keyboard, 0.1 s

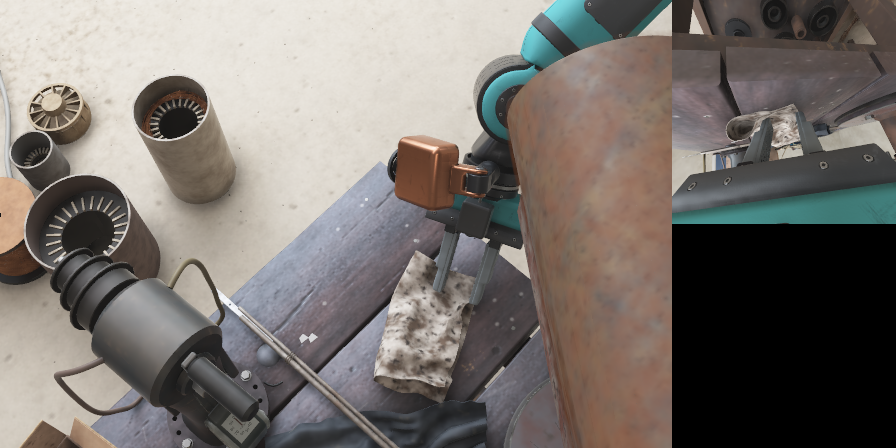R 60 937 366, -28 69 -67, 91 -3 -41, 33. Camera 1555, -8 90 43, 100 9 0

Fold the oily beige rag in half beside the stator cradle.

> x1
